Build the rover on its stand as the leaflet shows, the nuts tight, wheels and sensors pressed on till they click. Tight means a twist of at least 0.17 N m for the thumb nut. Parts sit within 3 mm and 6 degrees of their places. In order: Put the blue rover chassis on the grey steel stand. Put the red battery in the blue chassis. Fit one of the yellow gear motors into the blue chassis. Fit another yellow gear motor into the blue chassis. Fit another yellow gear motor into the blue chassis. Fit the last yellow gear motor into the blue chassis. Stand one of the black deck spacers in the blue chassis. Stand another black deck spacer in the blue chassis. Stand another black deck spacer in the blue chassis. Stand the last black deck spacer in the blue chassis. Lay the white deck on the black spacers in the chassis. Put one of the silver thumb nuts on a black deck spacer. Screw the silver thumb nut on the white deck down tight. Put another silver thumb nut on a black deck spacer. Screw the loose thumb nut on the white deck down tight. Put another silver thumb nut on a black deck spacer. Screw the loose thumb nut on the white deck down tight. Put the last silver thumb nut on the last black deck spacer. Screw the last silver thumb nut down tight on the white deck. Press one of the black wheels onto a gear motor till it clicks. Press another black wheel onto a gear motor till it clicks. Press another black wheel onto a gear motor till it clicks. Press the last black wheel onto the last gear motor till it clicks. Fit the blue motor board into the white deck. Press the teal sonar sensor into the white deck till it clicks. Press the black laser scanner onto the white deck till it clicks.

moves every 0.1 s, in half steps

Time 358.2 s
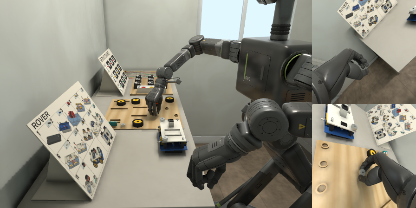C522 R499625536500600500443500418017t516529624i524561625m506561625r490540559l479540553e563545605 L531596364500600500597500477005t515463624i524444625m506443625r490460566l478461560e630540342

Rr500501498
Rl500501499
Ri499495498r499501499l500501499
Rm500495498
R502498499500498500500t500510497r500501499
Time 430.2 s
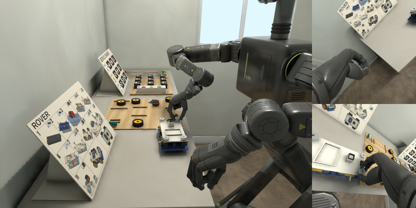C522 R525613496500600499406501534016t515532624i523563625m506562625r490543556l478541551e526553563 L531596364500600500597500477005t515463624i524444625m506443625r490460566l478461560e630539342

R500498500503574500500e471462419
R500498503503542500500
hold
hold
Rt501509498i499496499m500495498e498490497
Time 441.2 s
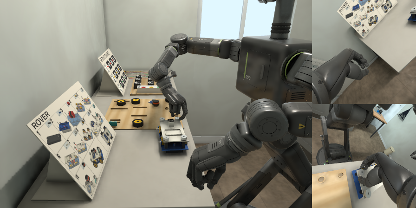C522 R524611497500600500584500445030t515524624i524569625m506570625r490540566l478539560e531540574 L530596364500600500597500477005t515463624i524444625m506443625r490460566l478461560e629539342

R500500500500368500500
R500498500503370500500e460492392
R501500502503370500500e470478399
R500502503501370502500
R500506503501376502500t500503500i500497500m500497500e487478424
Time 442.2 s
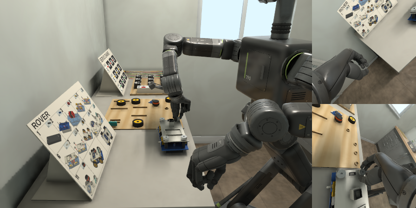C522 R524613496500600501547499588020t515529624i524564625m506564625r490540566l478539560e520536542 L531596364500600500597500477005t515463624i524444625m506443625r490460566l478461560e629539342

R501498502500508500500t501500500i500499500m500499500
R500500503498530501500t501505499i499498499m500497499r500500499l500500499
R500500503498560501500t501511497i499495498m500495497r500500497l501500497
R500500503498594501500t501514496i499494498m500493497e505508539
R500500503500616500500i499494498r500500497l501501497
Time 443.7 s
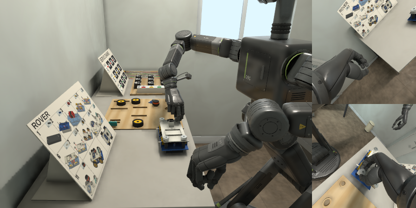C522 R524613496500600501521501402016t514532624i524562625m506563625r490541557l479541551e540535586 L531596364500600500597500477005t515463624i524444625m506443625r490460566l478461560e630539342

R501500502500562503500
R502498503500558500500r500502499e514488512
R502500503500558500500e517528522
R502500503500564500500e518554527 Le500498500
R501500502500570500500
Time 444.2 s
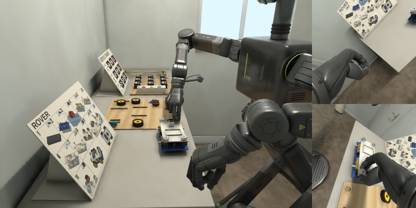C522 R525613496500600501475501403016t514532624i524562625m506563625r490543556l478542551e544536591 L531596364500600500597500477005t515463624i524444625m506443625r490460566l478461560e630539342

R500500503500572500500
R500500503500578500500
R501500502501590502500
R500500500501602502500e448540439
R500500500501614502500
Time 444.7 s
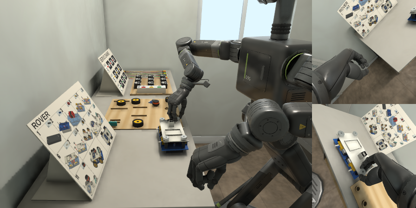C522 R525613496500600501419501441016t515532624i524562625m506563625r490543556l478542551e540546586 L531596364500600500597500477005t515463624i524444625m506443625r490460566l478461560e630539342

R498500501500624500500e425542383
R498500501501630502500
R500500500503626500500e439516365
R503500500503606500500e452480383
R501498502503580500500e467456414
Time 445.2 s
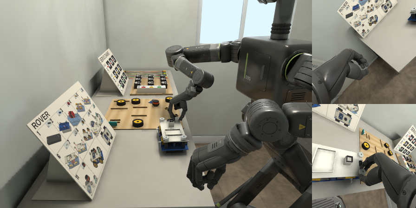C522 R525613496500600499412500547016t514531624i524562625m506562625r490543556l478542551e524552558 L531596364500600500597500477005t515463624i524444625m506443625r490460566l478461560e629539342

R501498502503544500500
R502498503503518498500
hold
hold
hold
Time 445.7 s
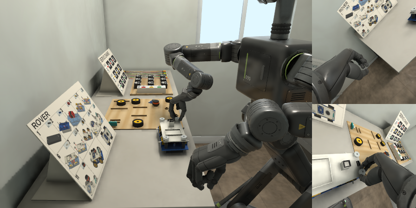C522 R525613496500600500423500564016t515531624i524562625m506562625r490543556l478542551e522549552 L531596364500600500597500477005t515463624i524444625m506443625r490460566l478461560e629539342

R500498503500500500500t501506498i499497499m500496498e498486497
R500496503t500499500i500499500m500499500e498482494
Ri500501500m500501500e498484494
R501496502500496500500t500499500i500502500m500502500
R501494502500476500500t500499500i500503500m500503500
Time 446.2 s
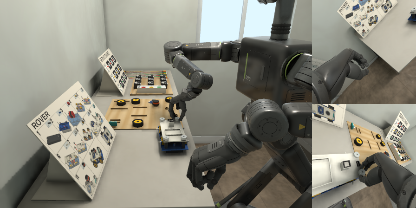C522 R525613496500600501423500564019t514529624i524563625m506563625r490543556l478542551e522546552 L531596364500600500597500477005t515463624i524444625m506443625r490460566l478461560e630539342

R500492503500448500500t500498500i500503500m500503500
R501492504499414498500t500496500i500505500m500505500r500499504l500499503e520462568
R502492506499388498500t501496500e537454600
R501492504500374500500r500498507l501498506e553450621
R502496503500370500500e569460626
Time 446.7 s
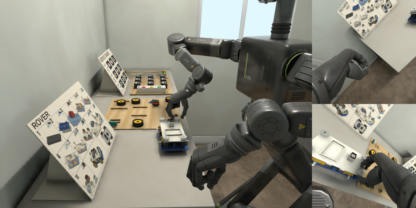C522 R525611496500600501400501494029t515525624i524569625m506569625r490541560l478540555e528537570 L531596364500600500597500477005t515463624i524444625m506443625r490460566l478461560e629539342

R502498503499376498500i500501500r500501503l500500503
R501498502497384500500r500500502l500500502e567462587
R500498503497404500500r500500502l500500502
R498496501497428500500r500499502
R497498500497444500500
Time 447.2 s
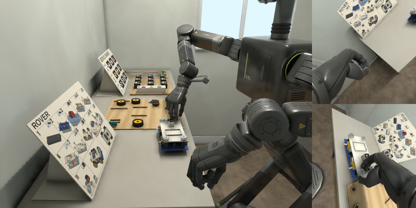C522 R525611497500600501443501418030t515524624i524570625m506570625r490541565l478539559e542528587 L531596364500600500597500477005t515463624i524444625m506443625r490460566l478461560e630539342

R497498500499450498500
R498498501499452498500
R498498504499454498500e493444468
R497498502500458500500e495476484
R498500501500462500500
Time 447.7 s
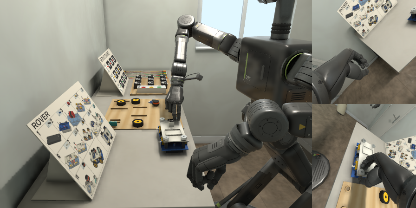C522 R525611497500600501480501402030t515524624i524570625m506570625r490540566l478539559e541517582 L531596364500600500597500477005t515463624i524444625m506443625r490460566l478461560e629539342

R500500500500462500500e498540517
R501500502500462500500
R501498504500462500500e502566526
R500498503500462500500
R501500502499446498500e491568505
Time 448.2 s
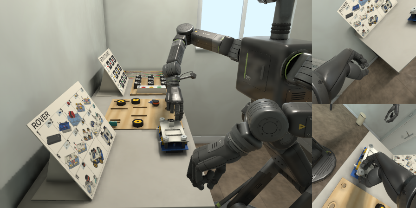C522 R524611497500600501512501401030t515524624i524570625m506570625r490540566l478539559e540529586 L531596364500600500597500477005t515463624i524444625m506443625r490460566l478461560e630539342

R500498500499418498500e477570483 Le500504500
R498500501499396498500
R497498500500380500500
R499500498500372500500e440514402
R502498499500370500500 Le499498498
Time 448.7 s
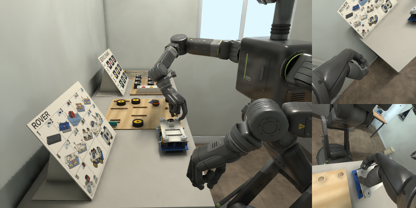C522 R524611497500600500577500437030t515524624i524570625m506570625r490540566l478539559e530540574 L531596364500600500597500477005t515463624i524444625m506443625r490460566l478461560e630539342

R502498499500370500500e451496391
R501502502503370500500
R498500501501368502500e468480393
R500504503501370502500
R500506503501378502500t500503500i500497500m500496500e486478420
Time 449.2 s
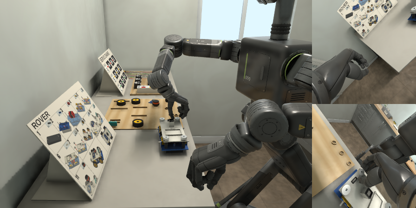C522 R524612496501600499591500542030t515524624i524570625m506570625r490540566l478539559e521538550 L530596364500600500597500477005t515463624i524444625m506443625r490460566l478461560e630540342

R500506503502400503500t500504500i500496500m500495500
R500506503502428503500i500496500m500495500
R501506504501462502500t500503500i500496500m500495500
Rt500503500i500496500m500499500
R500498503i500496500
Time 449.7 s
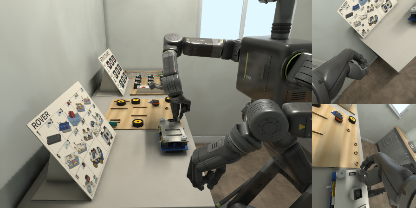C522 R524613496500600500547500588020t515529624i524564625m506564626r490540566l478539559e520537542 L531596364500600500597500477005t515463624i524444625m506443625r490460566l478461560e629539342

R501498502500508500500t500499500i499495500
R501498502500528500500t500501500i499499500m500497499
R500500503500554500500t501512497i499495498m500493497r500500498l500500499e502504519
R500500503498584501500t502520494i498491497m500489496r500500497l501500497
R500500503498606501500i498491497
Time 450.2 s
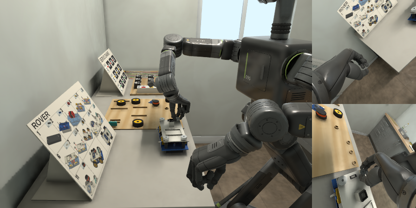C522 R524613496500600500573500568016t515531624i524562625m506563625r490541564l479539558e521538546 L531596364500600500597500477005t515463624i524444625m506443625r490460566l478461560e629539342

R500500503500618500500r500500497l501501497e514514570
R500498503500618500500i499491497r500500497
R500498503500620500500t503520493i499489496m499489495l500500498e527504588
R501498502498618501500t503522492i498488496m499488495r500500497l500500498
R502500503498618501500t503524490i497488495m499487494l500500498e543494595
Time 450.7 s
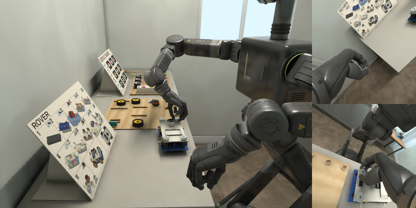C522 R524613496500600501596500473015t515532624i524561625m506562625r490540560l479540554e526540566 L530596364500600500597500477005t515463624i524444625m506443625r490460566l478461560e630539342

R502498503498618501500r500501497l500501498
R501498504498620501500t503521492i498489496m500489495l500501498e554482587
R501498502498614501500t503523491i498488496m500488495 Le500506500
R500498503498598501500i498487496r499501499l500501499
R500500503498582501500e531460534
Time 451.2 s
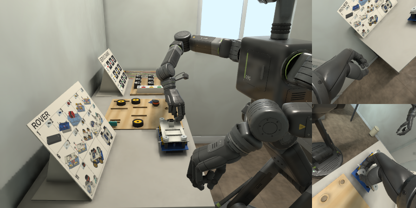C522 R524613497500600501532501405014t514532623i524562625m505562625r490541557l478541552e539537585 L531596364500600500597500477005t515463624i524444625m506443625r490460566l478461560e630539342

R500498503501572502500t504522492i498488496r499501499
R500498503501566502500t504523491i498487495m500487494r500501499e515464509
R501500502500560500500t505521493i498489496m500488495e515498516
R501500502500558500500t505517494i498491497m500490496e517534525
R501498502500558500500t506521493i498490497m500488495e517552525 Le500498500
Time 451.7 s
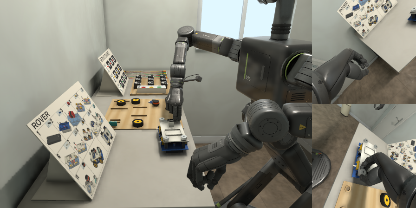C522 R525613496500600501478501403015t512532623i524561625m505563625r490543556l478542551e543532589 L531596364500600500597500477005t515463624i524444625m506443625r490460566l478461560e630539342

R500500503500568500500t507524491i498489496m500487494e517570525
R500500503500582500500m500486494e510584513
R497500502500588503500t509524491e499590496
R497498502500582503500m499485493
R497498502500566503500
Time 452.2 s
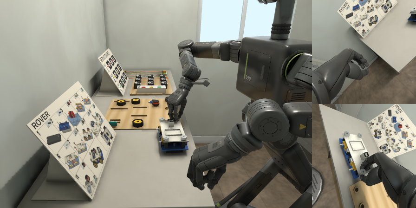C522 R525613496500600500424500435014t510533623i525560625m506563625r490543556l478542551e544551591 L531596364500600500597500477005t515463624i524444625m506443625r490460566l478461560e630539342

R497498502500538500500t511524491
R498498504500516500500
R498498504t513524490i497488495
Rm501490495
Rt511523491m501492496
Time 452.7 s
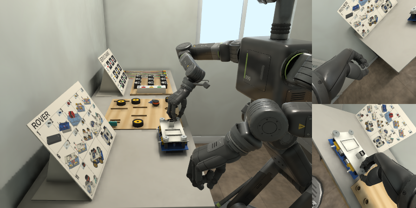C522 R524613497500600500414500449012t513533623i525563625m505558623r490543556l478542551e542553588 L531596364500600500597500477005t515463624i524444625m506443625r490460566l478461560e629539342

Rt505511497i498493498m500497499
R503496498t498499500i499499500m499501500
Rt498498500i499500500m499502500
Rt499498500i500501500m500502500
Rt501498500i500501500m500502500
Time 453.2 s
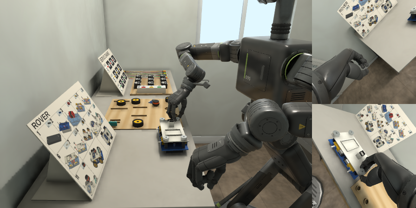C522 R525613497500600500414500449017t511530623i525564625m505561624r490543556l478542551e542553588 L531596364500600500597500477005t515463624i524444625m506443625r490460566l478461560e630539342

Rt501497500i500503500m500503500
Rt502495501i499504500m500506501r500498503l500500502
Rt502496501m501506501r500498506l501498505
R498496501t503498501r500498506l500499503
R498478501t502498500i500502500m501504501r500500503l501498505
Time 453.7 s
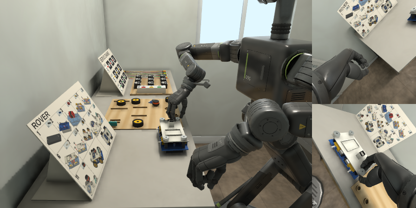C522 R525613496500600500414500449027t513525624i524568626m505567624r490541560l478541554e542553588 L531596364500600500597500477005t515463624i524444625m506443625r490460566l478461560e630539342

R496454498m501503501r500500502
R483440475500496500500r500500502
R474438447500492500500r500500502l500500502
R491456413500488500500r500500502
R520478391500484500500r500500502l500500501
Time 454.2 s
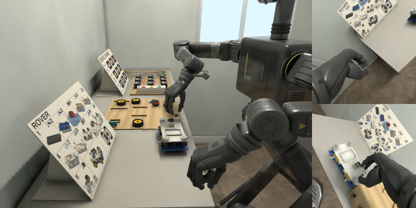C522 R522601487500600500416500445031t514524624i524570626m506570625r490540564l479539559e534547580 L531596364500600500597500477005t515463624i524444625m506443625r490460566l478461560e630539342

R533502376502482499500
R528518375500482500500e445518370
R519530384500484500500e461522381
R513536402498486501500e477526401
R507538437
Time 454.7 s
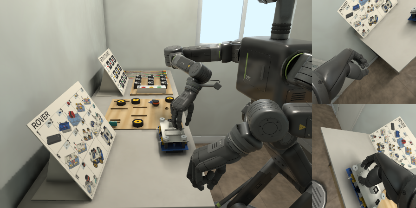C522 R527605457500600501425501434031t514524624i524570626m506570625r490540566l479539559e522552550 L531596364500600500597500477005t515463624i524444625m506443625r490460566l478461560e629539342

R504536472497496500500
R501534494
R500530503t501502500i499497500m500497500
R501520504t501504500i499494500m500495500
R500508503m500495500
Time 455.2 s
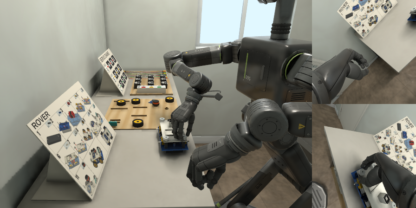C522 R528613453500600500426500433026t515526624i524567626m506568625r490540566l479539559e522558546 L531596364500600500597500477005t515463624i524444625m506443625r490460566l478461560e629539342

Rt500504500i500494500m500495500
Rt500503500i500494500m500495500
Rt500503501i500494500m500495500
Rt500499500i500500499
Rt500509498i499494498m500496498r500500499l500500499
Rt502520493i498489496m499492495r500500497l500500497
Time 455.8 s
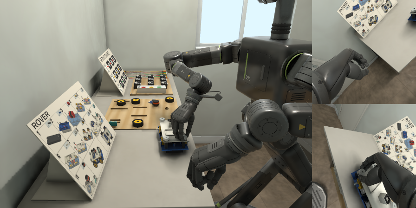C522 R528614453500600500426500433017t515530624i524562626m506561625r490540565l478539559e522558546 L531596364500600500597500477005t515463624i524444625m506443625r490460566l478461560e629539342

Rt502522492i498488496m499491495l501500497
Rt502518494r500500497
Rt501518494i498488496m500491497r500500497l501501498
Rl501501498
Rr500500497l500500498
Rl500500498
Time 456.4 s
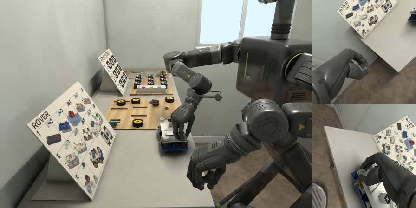C522 R528614453500600500426500433015t515531624i524561625m506561625r490540560l479540555e522558546 L531596364500600500597500477005t515463624i524444625m506443625r490460566l478461560e629539342

R501498502501516502500r500501497l500500498
R501498502501532502500
R501498502500544500500t502519494l500501498e497510457
R501498502500546500500
R501498502500534500500t505520493m500489495r499501499
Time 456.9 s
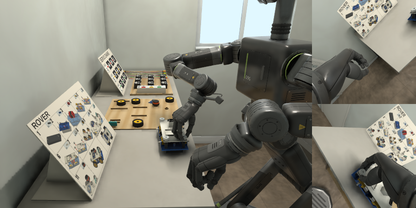C522 R528614453500600500411500454015t512531624i524560625m506562626r490541557l478541552e522560540 L531596364500600500597500477005t515463624i524444625m506443625r490460566l478461560e629539342

Rt507523492i498488496m499488494l500501499
Rt509526490i498487495m499486493r500501499
Rt510527489m499485493r500501499
Ri497487495
R501498502500504500500t510527489
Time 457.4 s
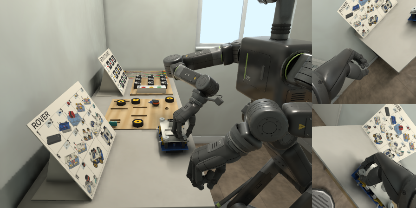C522 R528614453500600500408500460014t511531624i525559625m507562625r490542556l478542551e522561538 L531596364500600500597500477005t515463624i524444625m506443625r490460566l478461560e629539342

R501498502500514500500
R501498502500518500500
Rt511527489r500501500
hold
R501498502500502500500
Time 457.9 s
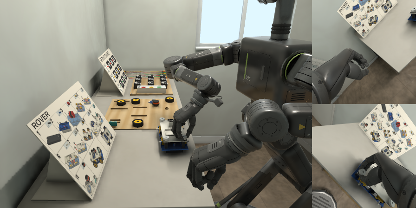C522 R528614453500600500405500468014t511531623i525559625m507562625r490543556l478542551e522562536 L531596364500600500597500477005t515463624i524444625m506443625r490460566l478461560e629539342

Rt513527489i496486495
Rt511522492i497489496m499488495
R501496502t504509498i499496499m499495498
Rt499500500i501500500m500501500
Rt500499500i500501500
R500496503t501498500i500502500m500501500
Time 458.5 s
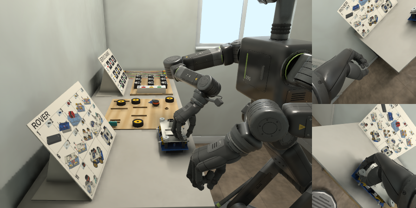C522 R528613453500600500405500468018t510529624i526561626m507564626r490543556l478542551e522562535 L531596364500600500597500477005t515463624i524444625m506443625r490460566l478461560e629539342

Rt501498500i499503500m500502500
Rt501496500i500506500m500504500r500499501l500500501
Rt503495500i499507499m500505499r500498503l500498504
Rt503497501i499505500r500497505l500499503
R501496502t503499500m500501500r500499506l501498505
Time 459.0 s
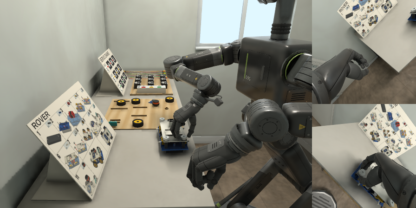C522 R528613453500600500405500468030t513524624i524569625m507569625r490540560l478540554e522562535 L531596364500600500597500477005t515463624i524444625m506443625r490460566l478461560e629539342

R502474503t502495500i499506500m500506500r500499504l501500503
R502448509501502502500t501490500i500511500m500511500r500500504l500500503
R497440542507508502500t501485500i500515500m500515500r500500502l500500502e492462516
R495448585512514503500t500486500i500514500m500514500r500500502e496460544
R489464620518520504500e497446571
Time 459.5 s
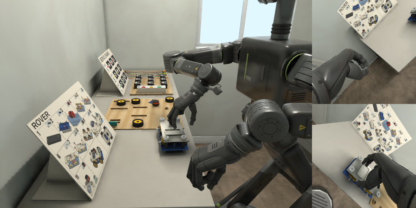C522 R527602464498600506403500475063t515508624i524586625m507586625r490540565l478540558e521556539 L531596364500600500597500477005t515463624i524444625m506443625r490460566l478461560e629539342

R484478633519524505500r500500501l501500501e500414576
R481492639522526503500e507400575
R478496638524528502500e516412576
R475502638526528500500l500499501e524438577
R473506639526530500500e531460580 Le500504500
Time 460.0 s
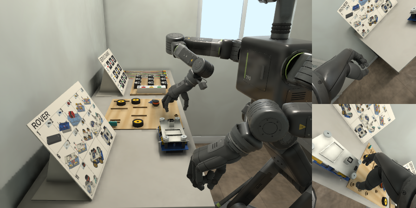C522 R522601498499597525400500497067t515506624i524588625m507588625r490540566l479539559e524537559 L531596364500600500597500477005t515463624i524444625m506443625r490460566l478461560e629539342

R476508640526528500500e534460577
R481512639524528499500e539472576
R485508641523528497500e548486585
R490512641523528497500e552502584
R495514640522526496500e559508583
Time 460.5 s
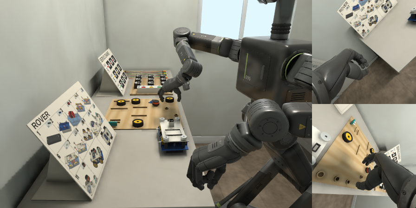C522 R518603530508591541402500519067t515506624i524588625m507588625r490540566l479539560e535532580 L531596364500600500597500477005t515463624i524444625m506443625r490460566l478461560e630539342

R499514640522526496500
R503518639522524493500
R508520638522524493500
R509522639521524494500
R511526638520524493500
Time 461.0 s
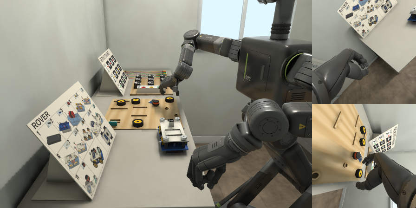C522 R520608568525581554409500541067t515506624i524588625m507588625r490540566l479539560e553537599 L531596364500600500597500477005t515463624i524444625m506443625r490460566l478461560e630539342

R508532638520524493500
R504538633518522491500e565534538 Le500498500
R501546613517520492500e543530523
R497548588512516493500
R494534548508508497500
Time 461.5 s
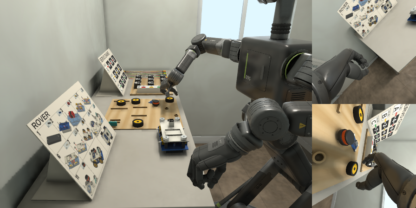C522 R522618597540571558418500557067t515506624i524588625m507588625r490540566l479539560e567543607 L531595364500600500597500477005t515463624i524444625m506443625r490460566l478461560e630539342

R496514518
hold
hold
hold
hold
hold
